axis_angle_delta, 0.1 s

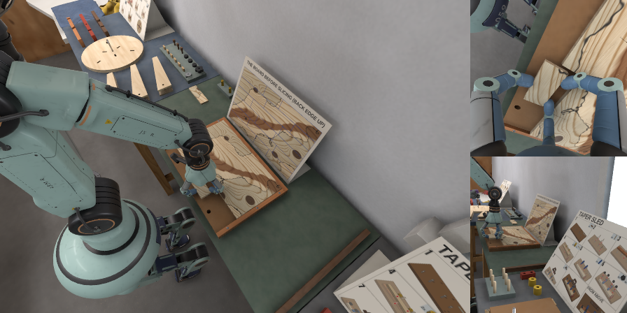R 249 -25 22, -5 -2 -100, 99 14 -5, 44, tips 0 -33 134, 24 15 132, -24 15 132. Base. Camera 208 -352 693, 23 49 -84, 90 -44 0

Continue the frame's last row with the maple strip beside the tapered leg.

position: 0.0 0.3 -0.3; rotation: -0.40 -0.56 0.73 0.1; gripper: 2.9; thumb: 0.0 0.7 -0.3; index: -0.1 -0.4 -0.2; middle: 0.0 -0.4 -0.1
base: 0.0 0.0 0.0
